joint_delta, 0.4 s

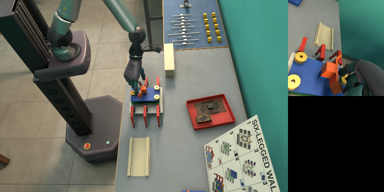R joints -19 40 -48 113 -13 40 110, 397 -238 116, 7 -4 -100, -50 -87 0, 56, tips 15 -1 125, 16 96 126, 7 44 74, -10 40 65, -21 39 60. Torso joints 682. Base. Camera 426 -919 972, -2 58 -81, 98 -13 -12

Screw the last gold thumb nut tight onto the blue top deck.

R490487486532490480502499t500500500i499499500m500500500r500500500l501500500 B500500500
